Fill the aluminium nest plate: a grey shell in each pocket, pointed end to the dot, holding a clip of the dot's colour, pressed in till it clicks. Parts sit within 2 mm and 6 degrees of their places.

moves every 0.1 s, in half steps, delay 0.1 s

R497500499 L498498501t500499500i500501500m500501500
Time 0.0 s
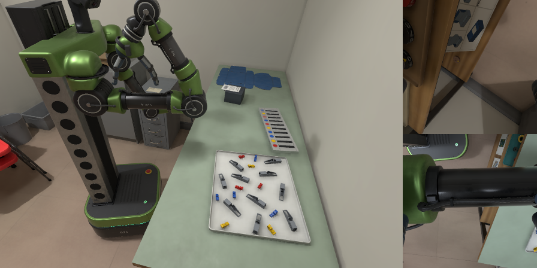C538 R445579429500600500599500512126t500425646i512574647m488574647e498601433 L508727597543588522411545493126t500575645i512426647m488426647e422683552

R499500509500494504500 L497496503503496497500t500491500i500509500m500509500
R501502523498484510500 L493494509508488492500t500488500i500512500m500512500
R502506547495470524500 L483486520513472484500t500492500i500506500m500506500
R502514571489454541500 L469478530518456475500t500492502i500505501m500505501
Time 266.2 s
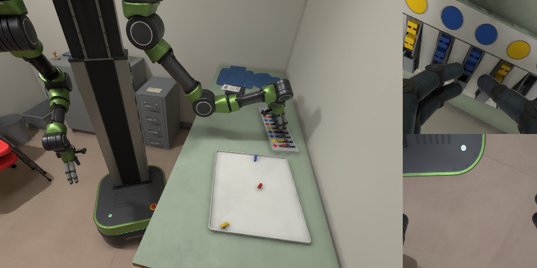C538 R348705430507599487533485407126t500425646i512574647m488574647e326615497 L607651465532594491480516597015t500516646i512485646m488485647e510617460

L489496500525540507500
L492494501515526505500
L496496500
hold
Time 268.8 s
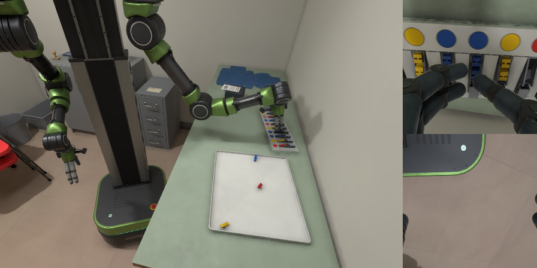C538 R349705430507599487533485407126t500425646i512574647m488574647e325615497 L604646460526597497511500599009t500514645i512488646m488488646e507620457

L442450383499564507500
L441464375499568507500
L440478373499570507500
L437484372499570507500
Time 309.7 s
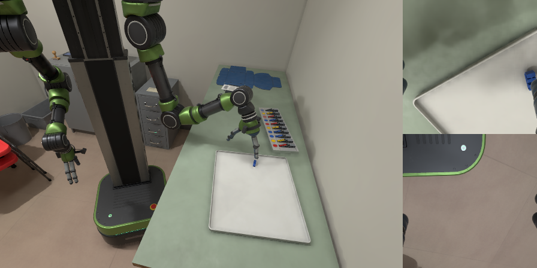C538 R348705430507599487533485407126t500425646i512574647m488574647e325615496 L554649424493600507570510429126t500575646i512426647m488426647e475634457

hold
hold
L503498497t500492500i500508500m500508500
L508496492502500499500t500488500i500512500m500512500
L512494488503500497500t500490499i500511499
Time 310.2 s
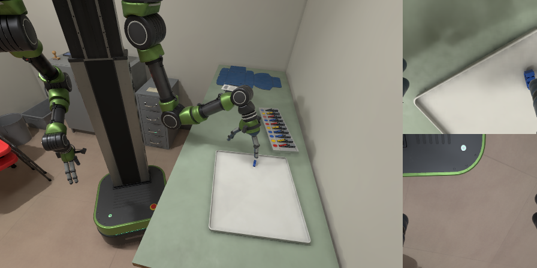C538 R348705430507599487533485407126t500425646i512574647m488574647e325615496 L554649423493600507570510429122t500570647i512431647m488431648e475634457

L517494484t500491499i500510499m500510499
L519494483505502496500t500490499i500511499m500510499
L521496482505502496500t500489500i500512500m500511500
L522498480504502494500t500489500i500513500m500512500
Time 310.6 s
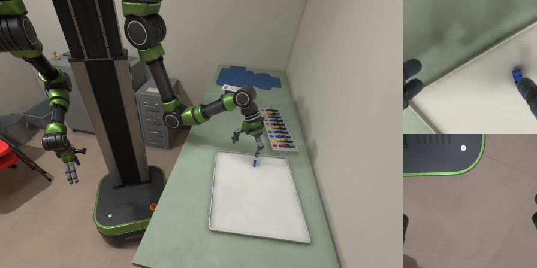C538 R348705430507599487533485407126t500425646i512574647m488574647e325615496 L558648421495599509570510429095t500557646i512445646m488445647e478633456

L524498479504500494500t500488500i500513500m500512500
L524502479504500494500t500489500i500513500m500512500
L524504479t500488500i500512500m500512500
L522508480504500494500t500488500i500512500m500512500
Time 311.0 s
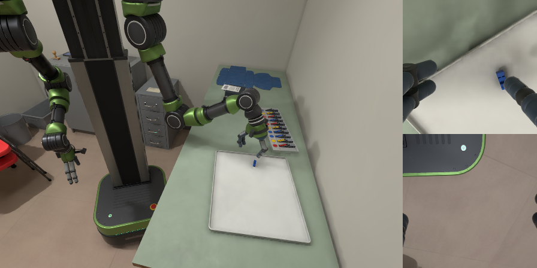C538 R348705430507599487533485407126t500425646i512574647m488574647e325615496 L562648417498599512570510429067t500543646i512460646m488458647e481632453

L522510480t500488500i500512500m500512500
L521512482505500496500t500488500i500512500m500512500
L519510483505502496500t500488500i500512500m500512500
L515510485t500487500i500511500m500512500
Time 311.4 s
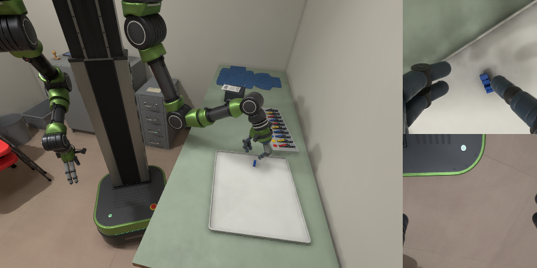C538 R348705430507599487533485407126t500425646i512574647m488574647e325615496 L566650414500599514570510429039t500529646i512474646m488472647e483631451

L512508488t500498499i500501500m500501499
L508506492501500497500t500495498i500504499m500504499
Lt500498500i500501500m500502500
Lt500495500i500503500m500504500
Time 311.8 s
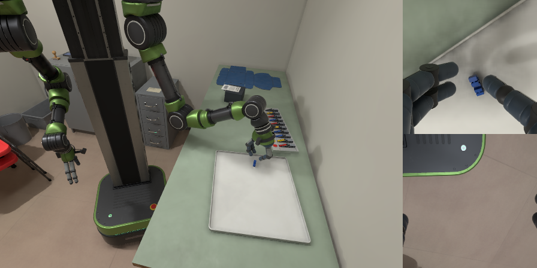C538 R348705430507599487533485407126t500425646i512574647m488574647e325615496 L568652412502599516570510429024t500521645i512481646m488479646e484630450

Lt500494499i500504499m500505499
Lt500498500i500502500m500502500
hold
Lt500497500i500502500m500502500
Lt500501500i500499500m500500501
L498500501t500500501i500501501m500502501
L499504498t500499500i500501500m500501500
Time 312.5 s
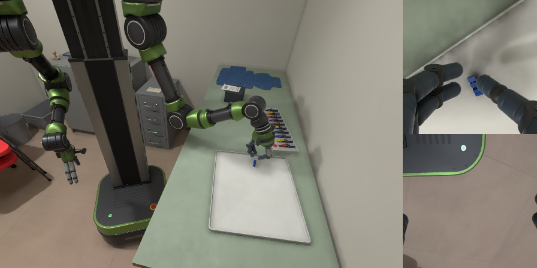C538 R348705430507599487533485407126t500425646i512574647m488574647e325615496 L568652412502599516570510429014t500515645i512484646m488484646e484631450

L499508498t500500501i500501501
L499514498
L497518499t500501500
L498522501
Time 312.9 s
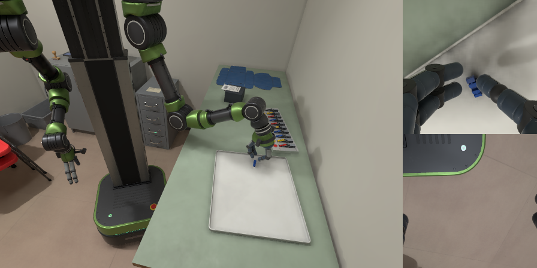C538 R348705430507599487533485407126t500425646i512574647m488574647e325615496 L568653412502599516570510429014t500516646i512485647m488485646e484631450

L498522501
L498518501
L498512501
hold
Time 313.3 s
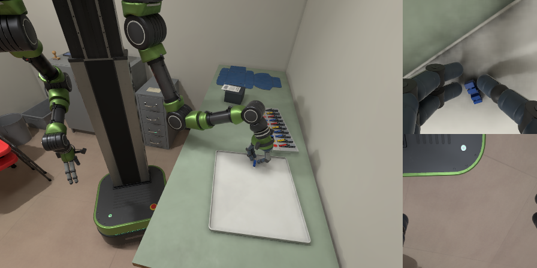C538 R348705430507599487533485407126t500425646i512574647m488574647e325615496 L568657412502599516570510429014t500516645i512485647m488485646e483631450

hold
hold
Lt500496500i500506499m500504500
hold
Li500506500m500504501
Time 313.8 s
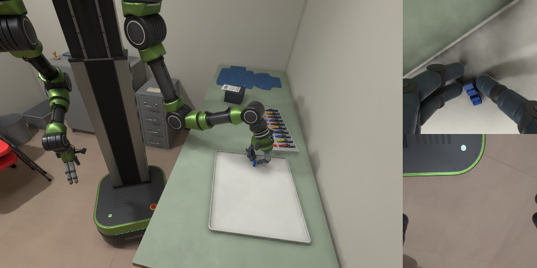C538 R348705430507599487533485407126t500425646i512574647m488574647e325615496 L568658411502599516570510429010t500514645i512487647m488486646e482631451

Lt500497501i500505500m500504500
Lt500497501i500505500m500505500
Lt500501500i500501499m500502499
Lt500498498i500502499m500503498
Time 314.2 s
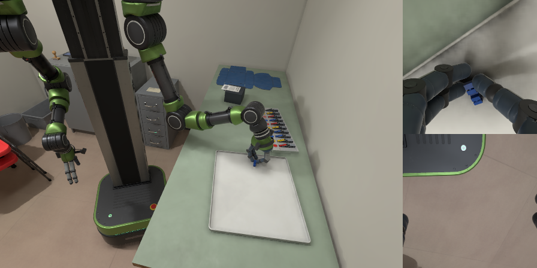C538 R348705430507599487533485407126t500425646i512574647m488574647e325615496 L568658411502599516570510429003t500511646i512493647m488489647e482631451

Lt500495497i500503498m500505497
L498492501m500505498
L498472501
L505446517502504499500
